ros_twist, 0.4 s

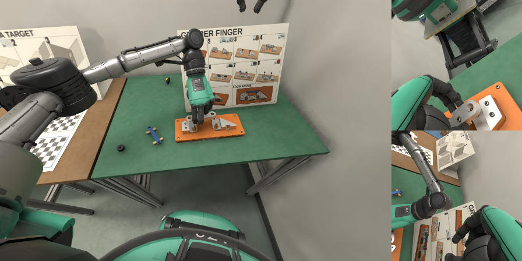R 568 -39 353, 0 0 -100, 26 97 0, 7, tips 16 31 125, 15 63 125, 6 43 74, -10 41 66, -21 39 59. L 456 75 78, 0 -2 -100, 93 36 0, 20, tips 17 -30 124, 24 -66 125, 7 -65 124, -10 -43 56, -22 -42 51. Base. Camera 140 13 421, 59 12 -80, 17 -99 -2

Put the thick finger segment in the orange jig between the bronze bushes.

right_twist: {linear: {x: 0.000, y: 0.000, z: 0.000}, angular: {x: 0.00, y: 0.00, z: 0.00}}
right_gripper: {position: 0.007}
right_thumb: {thumb_x: 0.000, thumb_y: 0.000, thumb_z: 0.000}
right_index: {index_x: 0.000, index_y: 0.000, index_z: 0.000}
right_middle: {middle_x: 0.000, middle_y: 0.000, middle_z: 0.000}
right_ring: {ring_x: 0.000, ring_y: 0.000, ring_z: 0.000}
right_little: {little_x: 0.000, little_y: 0.000, little_z: 0.000}
left_twist: {linear: {x: -0.017, y: -0.032, z: -0.035}, angular: {x: 0.01, y: 0.00, z: -0.18}}
left_gripper: {position: 0.005}
left_thumb: {thumb_x: 0.000, thumb_y: 0.000, thumb_z: 0.000}
left_index: {index_x: 0.000, index_y: 0.000, index_z: 0.000}
left_middle: {middle_x: 0.000, middle_y: 0.000, middle_z: 0.000}
left_ring: {ring_x: 0.000, ring_y: 0.000, ring_z: 0.000}
left_little: {little_x: 0.000, little_y: 0.000, little_z: 0.000}
cmd_vel: {linear: {x: 0.000, y: 0.000}, angular: {z: 0.000}}
